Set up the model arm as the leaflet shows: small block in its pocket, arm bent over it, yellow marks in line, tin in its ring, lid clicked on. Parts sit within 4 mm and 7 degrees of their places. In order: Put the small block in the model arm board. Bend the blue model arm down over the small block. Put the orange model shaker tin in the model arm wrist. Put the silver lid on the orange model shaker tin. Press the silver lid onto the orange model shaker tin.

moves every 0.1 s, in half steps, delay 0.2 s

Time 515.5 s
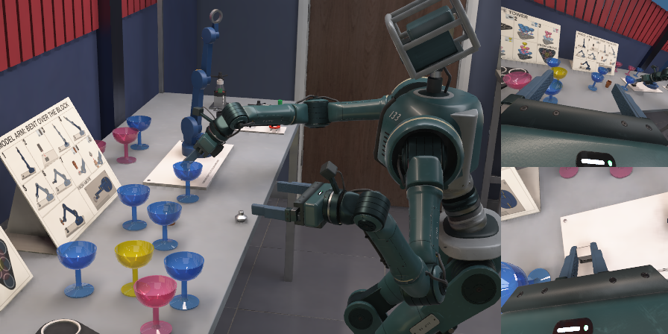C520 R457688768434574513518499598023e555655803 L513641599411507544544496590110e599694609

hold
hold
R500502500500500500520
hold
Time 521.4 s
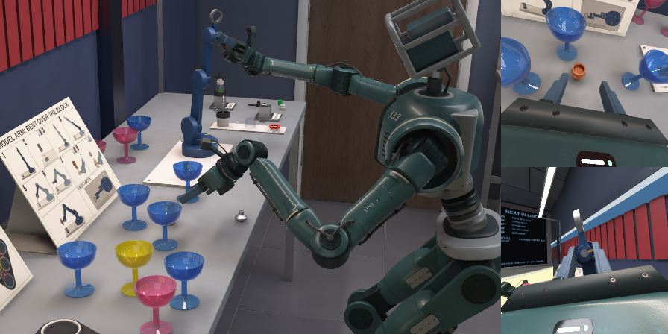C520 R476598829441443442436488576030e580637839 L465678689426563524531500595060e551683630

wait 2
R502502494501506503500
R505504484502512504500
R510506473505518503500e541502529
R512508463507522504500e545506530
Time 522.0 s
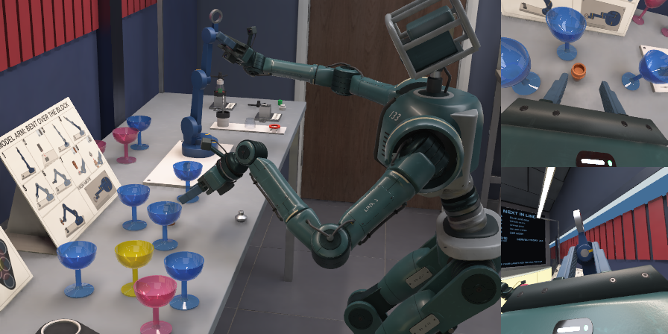C520 R476598829440443444439487578029e581637839 L464678689426563524531500595060e551683630

R511508457507524504500e537518524
R508510455507524504500
R503512452508526503500
R498512448508526503500
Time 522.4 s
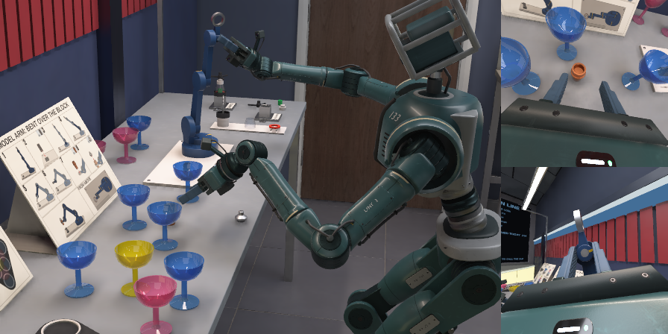C520 R478600821433443452454481587029e589639845 L464678689426563524531500595060e551683630

R492514447508526503500
R489516445508526503500
R486518445509522501500
R482518447507520500500 L500502500
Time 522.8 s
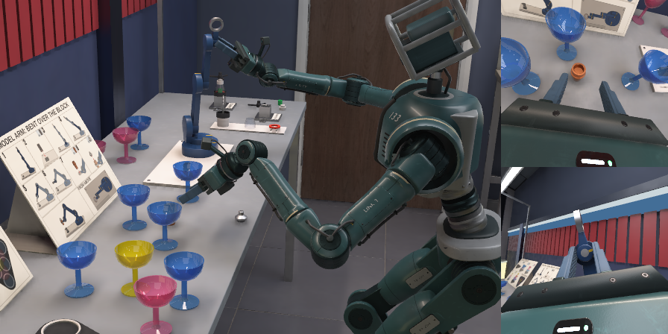C520 R477602812425444465476474593029e591647846 L465678689426563524531500595060e550683630

R481518445507518500500
R480522444510516499500e447620396
R480524446510516499500e450604379
R476528446510518499500e458580374
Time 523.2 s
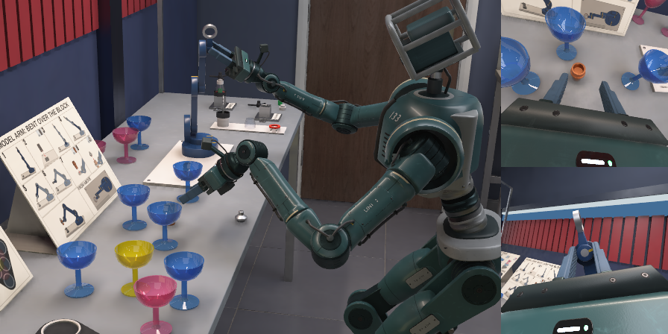C520 R474605802420446474492467594029e583667835 L465678690426563524531500595060e550683630

R467538438513520499500e462560372
R458548429517522499500
R458558425521518497500
R465566426522512495500
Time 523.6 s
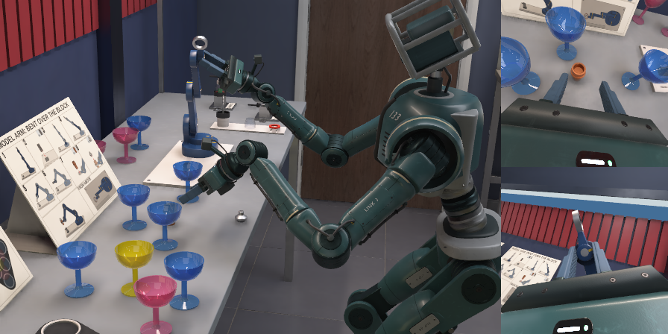C520 R466613788416449483509455589029e571688803 L465678689426563524531500595060e551683630

R474572430522506495500
R481576435523502494500e509516479
R486570448526500493500
R490562457526500493500
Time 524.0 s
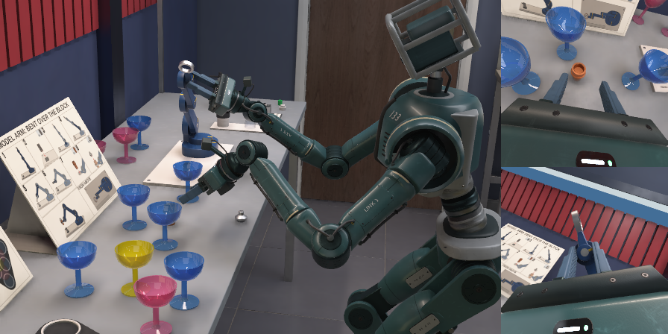C520 R461625776414453481515442580029e570691795 L465678689426563524531500595060e551683630

R494556470527498491500
R493556474529498493500
R494556480529498493500
R497556483527498491500
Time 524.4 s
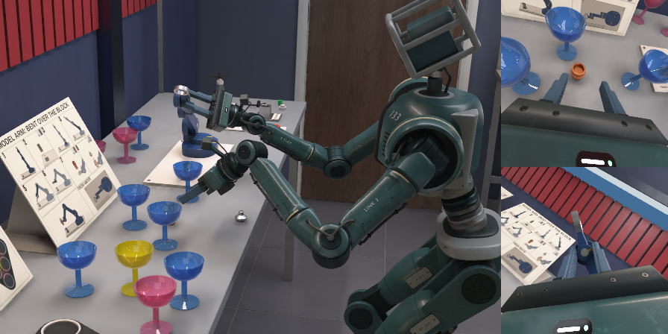C520 R459636768412461473513426566029e572692797 L465678689426563524531500595060e551683630

R496556488526500493500
R498554492526500493500
R498552496526500493500
R498550499526500493500
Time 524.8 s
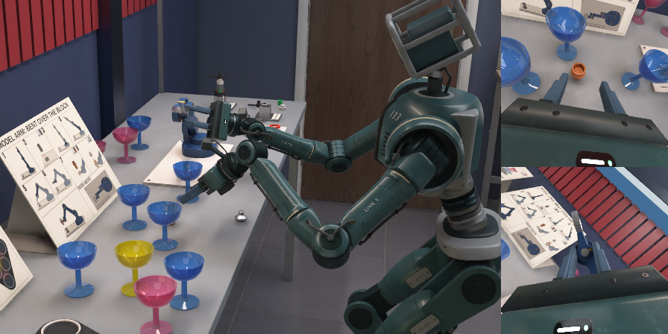C520 R458647765411471466510413548029e573690805 L465678689426563524531500595060e551683630

R499550502526500493500
R499550504526500493500
R500548507526500493500
R501546510523500494500
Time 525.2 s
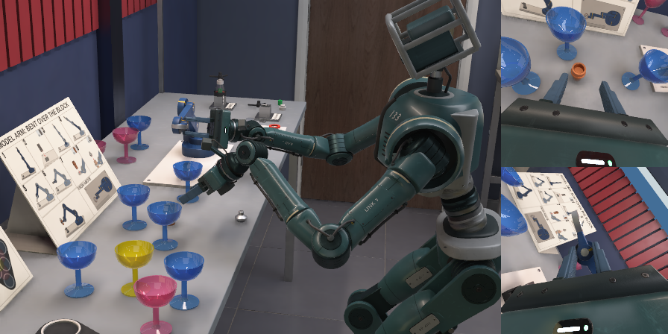C520 R458657765410484460505404527029e575685814 L465678689426563524531500595060e551683630

R500542512520500494500
R501540513520500494500
R500532512515502495500
R501520510508502496500
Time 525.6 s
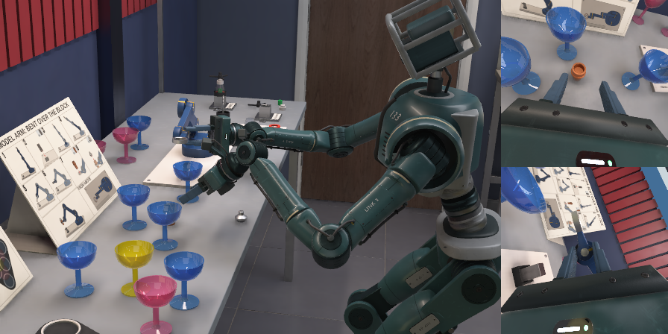C520 R458663766410493458503401512029e575682818 L465678689426563524531500595060e551683630

R500502507498500499500
R499482509488500500500
R500464512480502501500
R502446516476502503500
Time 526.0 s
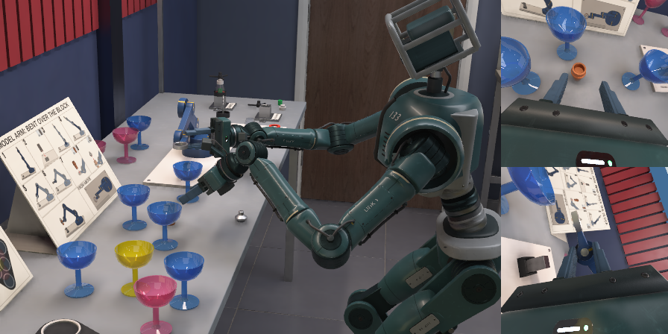C520 R459666767410496458501400508029e576680820 L465678689426563524531500595060e551683630

R502444518475502505500
R503442521475502505500
R502444523475502505500
R503446524475502505500
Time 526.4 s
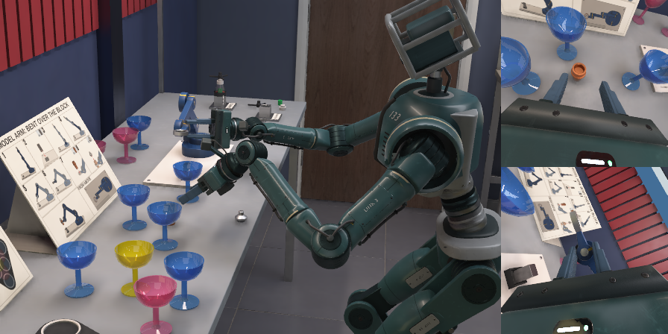C520 R459655769410486459503403525029e576681819 L464678689426563524531500595060e551683630

R502450525475502505500
R502454525477502506500
R503464521482502505500
R502474518488502504500
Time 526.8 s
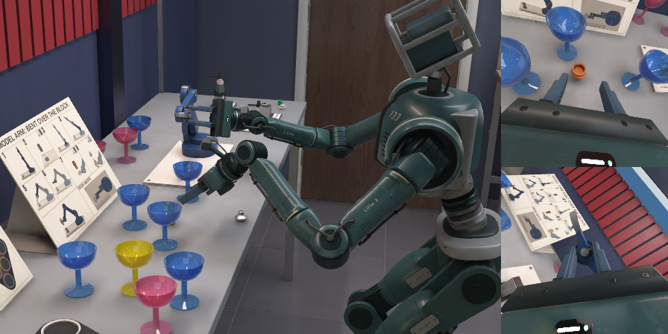C520 R460647773410479462505408538029e576682818 L465678689426563524531500595060e551683630

hold
hold
R500502507502502501500
R500514507509502501500
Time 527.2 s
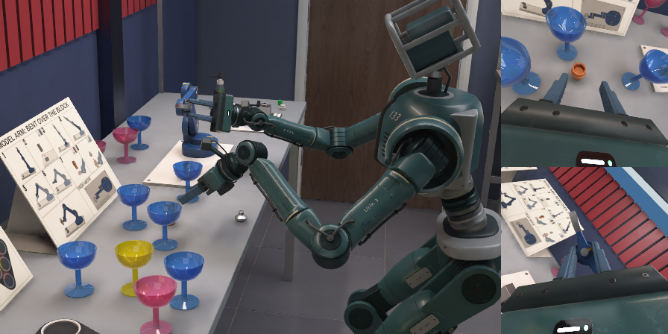C520 R460644774410475463507410544029e576683818 L464678689426563524531500595060e551683630

R501528510517502499500
R501538510523502498500
R500542512524502497500
R500544512522502495500
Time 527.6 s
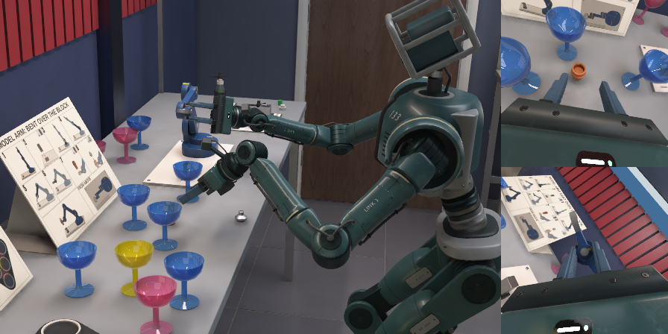C520 R460647774410479461506407536029e576681820 L465678689426563524531500595060e551683630

R500544514521502497500
R500544514521502497500
R500540514519502496500
R500538514519502496500
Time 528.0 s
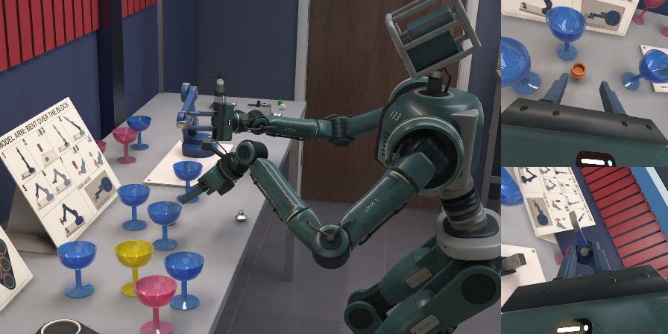C520 R461656776410490458503402517029e578675827 L465678689426563524531500595060e551683630

R501538517519502496500
R501536517519502496500
R500530514514500497500
R500522512509500497500
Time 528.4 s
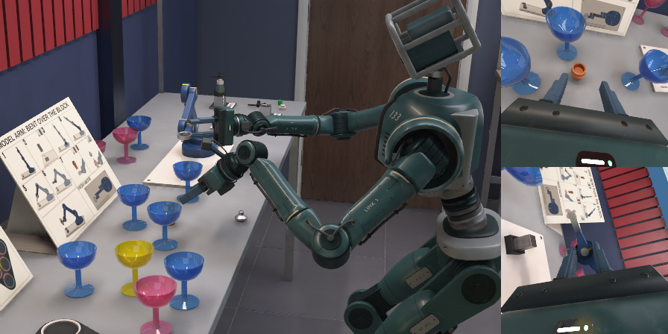C520 R461662779409498458501400504029e579672830 L465678689426563524531500595060e551683630

R499516509
hold
hold
hold
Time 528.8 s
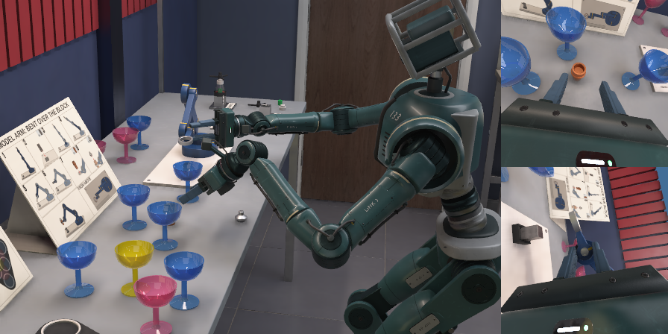C520 R461664780409501458500400497029e580668832 L465678689426563524531500595060e551683630

hold
R499510504496500499500
R499510504493500500500
R499512504493500500500
R499512504493500500500
R501512503493500500500
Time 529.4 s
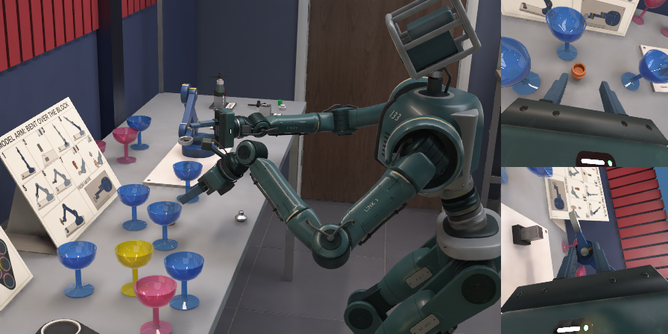C520 R461665780409499458501400500029e580669832 L465678689426563524531500595060e551683630

R501512503491500499500
R501512503491500499500
R499512504491500499500
R501512503491500499500
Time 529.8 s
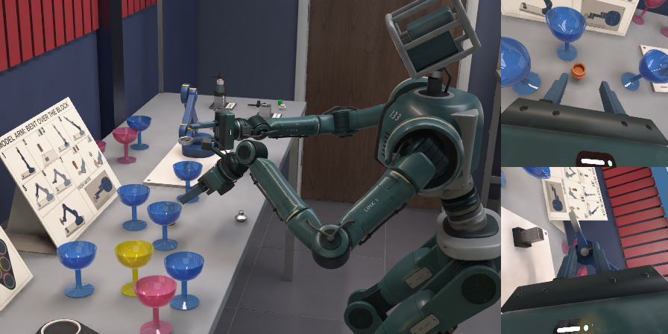C520 R461665781409496458502400506029e580671832 L465678689426563524531500595060e551683630

R501512503491500499500
R501512503491500499500
R501514506493500500500
R501514506493500500500
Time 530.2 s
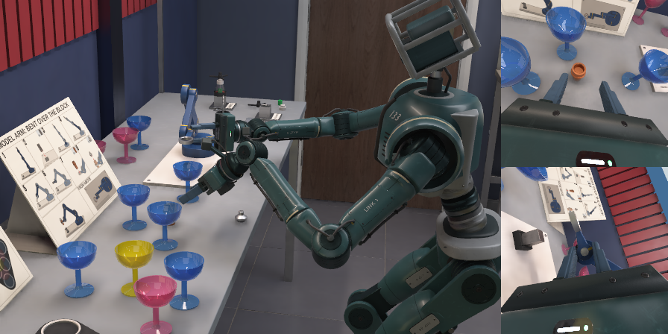C520 R461666781410493458502401510029e581672831 L465678689426563524531500595060e551683630

R501512506493500500500
R501510503
hold
hold
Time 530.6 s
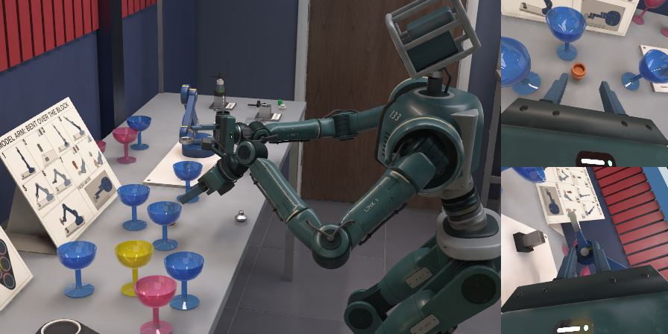C520 R462666781410491458503401515029e581673831 L465678689426563524531500595060e551683630

hold
hold
R501510503498500499529
hold
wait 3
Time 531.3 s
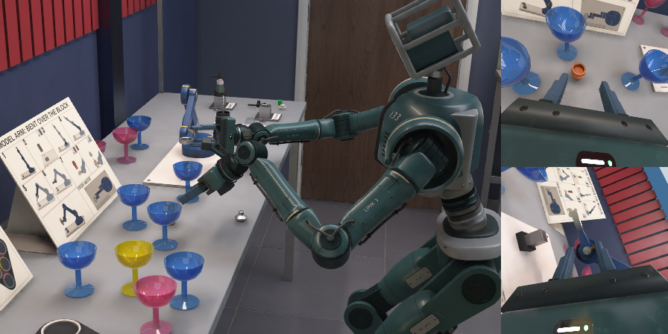C520 R462668781410491458502401515043e581673831 L465678689426563524531500595060e551683630

hold
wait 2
L487504494
L473508490500500500495
L466514494
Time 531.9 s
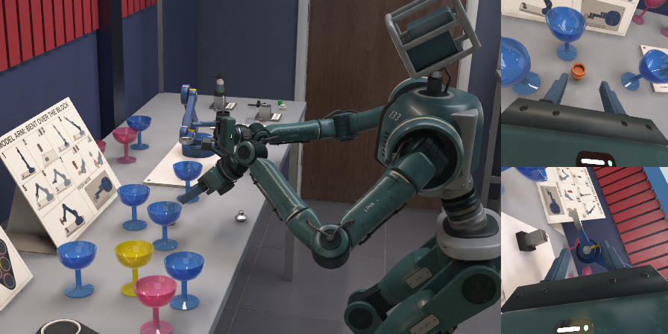C520 R462668781410491458503401516058e581673831 L465678689426563524531500595060e551683630

L464520500500500500491
L466524504
L470524506
L476520508
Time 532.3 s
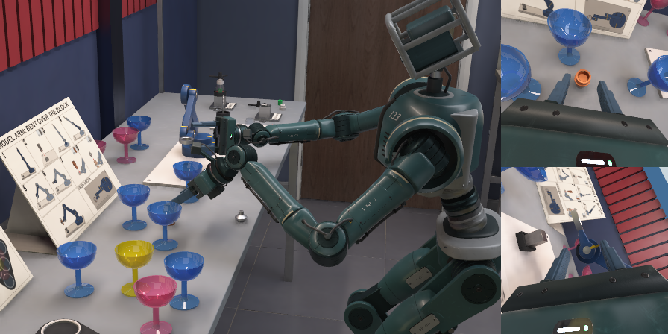C520 R462668781410491458503401516058e581673831 L458681688426563525531500595051e549682632

L482514505
L492508502
hold
hold
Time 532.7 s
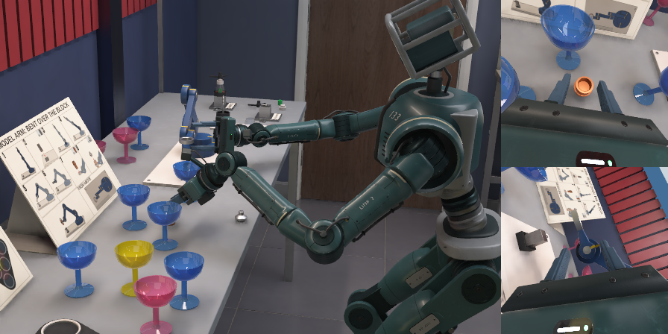C520 R462668781410491458503401516058e581673831 L452686690426563524531500595051e548682635

hold
L500500500500500500460
L500500500500500500460
L500500500500500500460
L500500500500500500460
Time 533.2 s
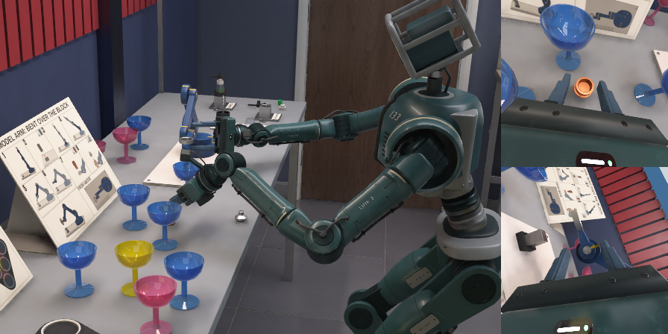C520 R462668781410491458503401516058e581673831 L452686690426563524531500595045e548683636

hold
hold
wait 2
R513500506 L503480499
R529502514 L506460499
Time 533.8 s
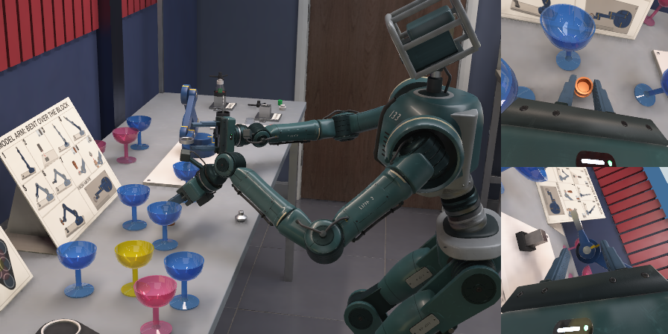C520 R462668781410491458503401516058e581673831 L452686690426563524531500595031e548683636

R545504522 L508444498
R555506526500500500505 L510442499500502500500
R553504525 L513444513500506500500
R547498524500500500521 L516450530500508500500
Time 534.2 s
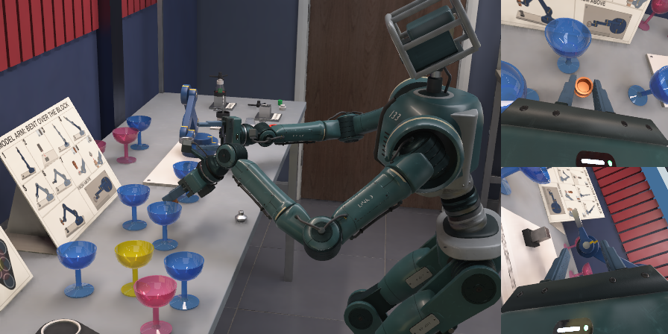C520 R469668785410491458503401515058e590676836 L453677690426563525531500595031e545678635

R539490521 L523450553501510498500
R534482518500500500518 L530446575501514498500
R527482513 L529448586501516498500
R521488509 L528454592503516499500
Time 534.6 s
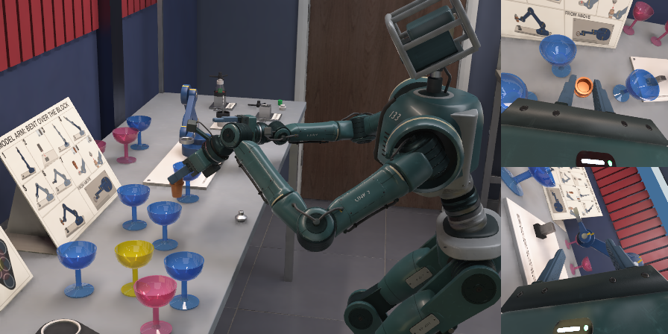C520 R479668789410491458502401515080e598677839 L457667696428563529537499593031e542675638

R511494505 L523460599502516501500e473480563
L520466601500516500500e476480570
L520470601500516500500
L520474601499514502500
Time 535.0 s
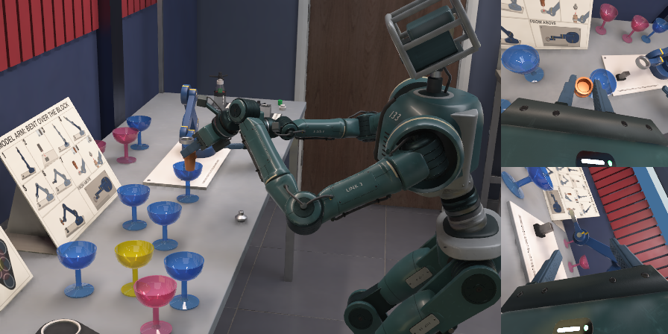C520 R483665791410491458502401515089e602676842 L464655720433563539549498587031e535669654

L523478604501514503500
L524482602501514503500
L516492592499514502500
L507500581499512502500
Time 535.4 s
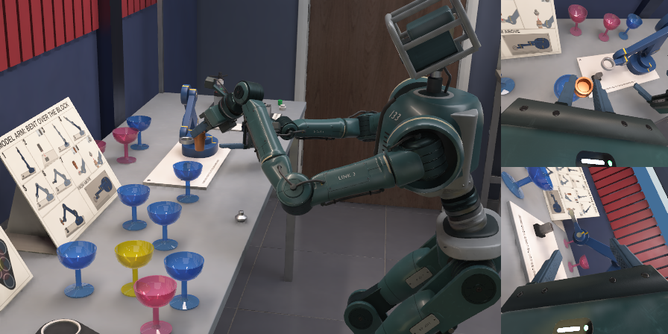C520 R483665791410491458502401515089e602676842 L468651740437563545557499582031e532664665

L494510556499508502500
L487512530502506501500
L492508512
L498502503500500500500
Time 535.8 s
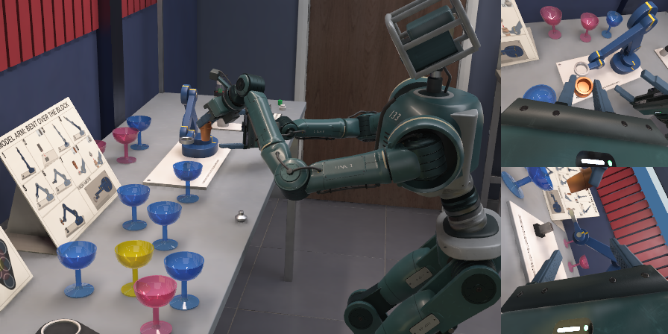C520 R483665791410491458502401515089e602676842 L470650757440563550564500577031e532660676

hold
hold
hold
hold
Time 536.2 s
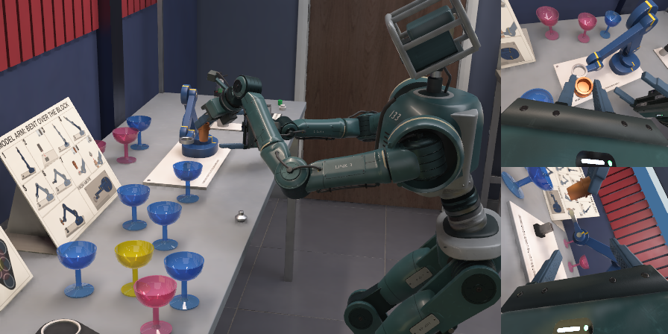C520 R483665791410491458502401515089e602676842 L469652759441563551565500576031e532660677

hold
L486500507
L470500516
L459498526
L452496529
L455504525
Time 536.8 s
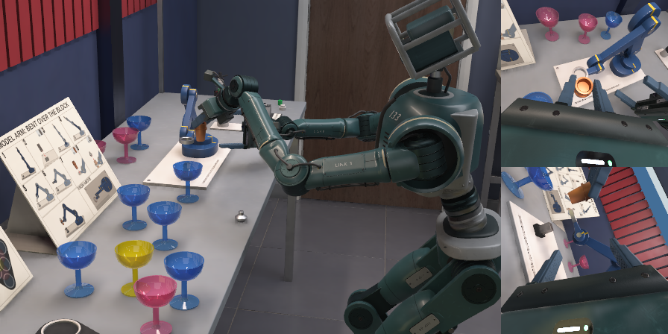C520 R483665791410491458502401515089e602676842 L466652760441563551565500576031e532658679

L466512519
L482522510
L493526503
L498528499
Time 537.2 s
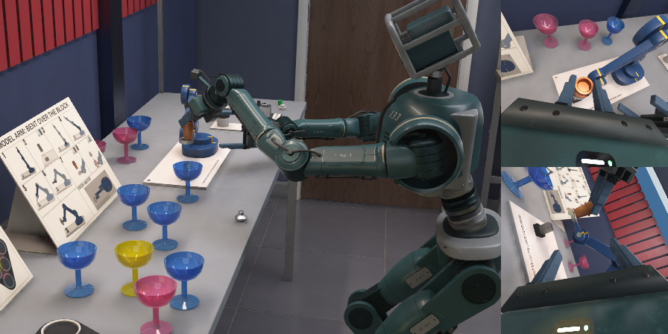C520 R483665791410491458502401515089e602676842 L456653766441563551565500576031e533652687

L500526500e504522501
L500526500
L500522500
L501512498
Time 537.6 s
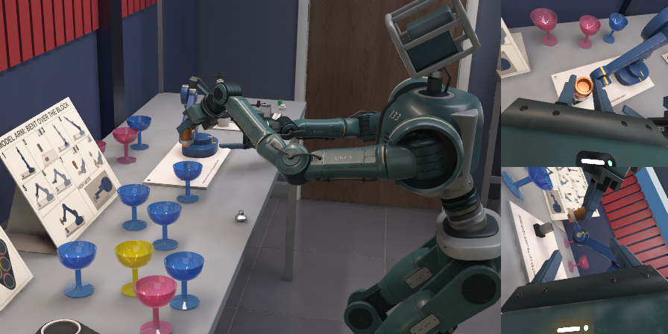C520 R483665791410491458502401515089e602676842 L456659766441563551565500576031e534657687

hold
hold
L498502499498500499520
hold
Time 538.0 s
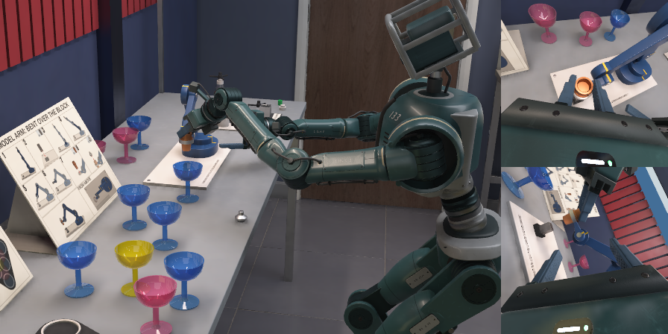C520 R483665791410491458502401515089e602676842 L456661766441562551565500576031e534658687

hold
hold
L502498501
hold
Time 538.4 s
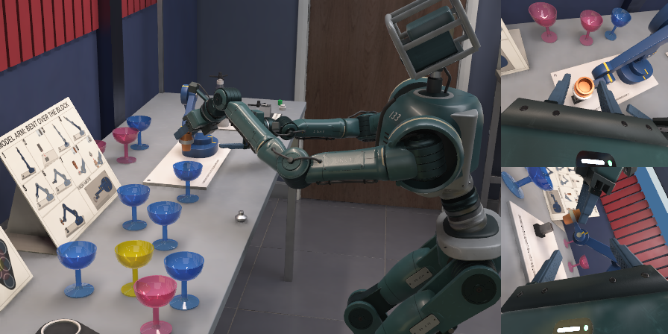C520 R483665791410491458502401515089e602676842 L456662766441563550565500576051e534657687

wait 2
L511490490
L522476481
L531466475
L534464470
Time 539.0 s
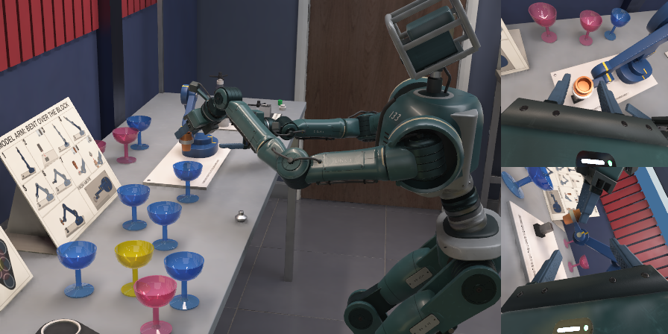C520 R483665791410491458502401515089e602676842 L457660765441563550565500576051e533658684

L534474467500502500500
L531486463500504500500
L531502449500506500500
L534514434498508499497
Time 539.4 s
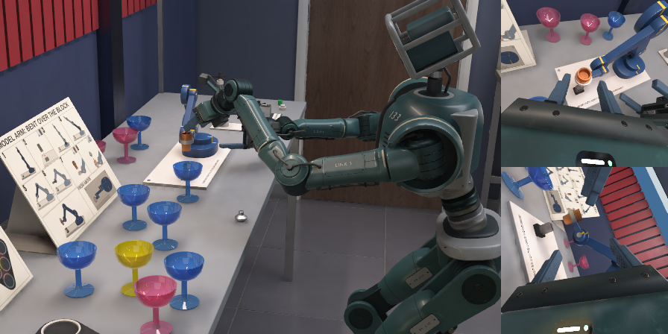C520 R483665791410491458502401515089e602676842 L465653758441563551566501575051e532661676

L539524423498508499500
L542530418498508499500e522550423
L544536419498508499500
L544538421498510499500
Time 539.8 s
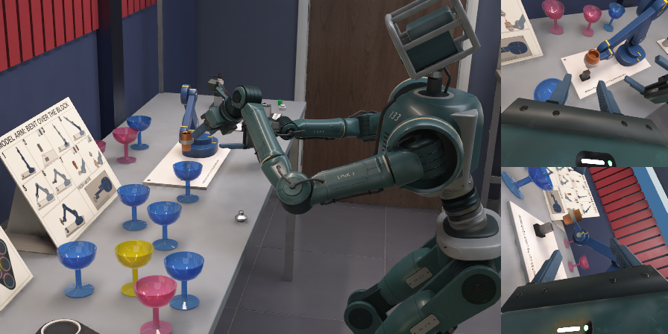C520 R483665791410491458502401515089e602676842 L471656745443563553569501572048e533667664

L547540421498510499500
L550540423498508499497
L552540424498508499497
L550538423499510497500
